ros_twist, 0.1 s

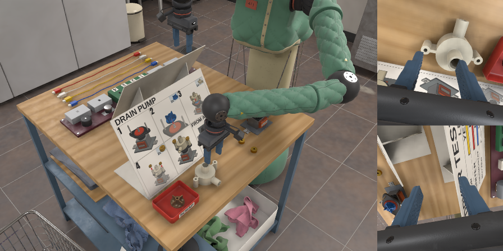R 735 -40 331, 0 0 -100, -18 -98 0, 55. L 957 242 98, -1 -1 -100, 99 -13 -1, 50. Base. Camera 1681 645 948, -62 -43 -65, -57 82 0

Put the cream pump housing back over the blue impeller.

right_twist: {linear: {x: 0.001, y: -0.005, z: 0.000}, angular: {x: 0.00, y: 0.00, z: 0.00}}
right_gripper: {position: 0.055}
left_twist: {linear: {x: 0.047, y: -0.024, z: -0.059}, angular: {x: 0.00, y: 0.00, z: 0.00}}
left_gripper: {position: 0.050}
cmd_vel: {linear: {x: -0.001, y: -0.001}, angular: {z: 0.01}}
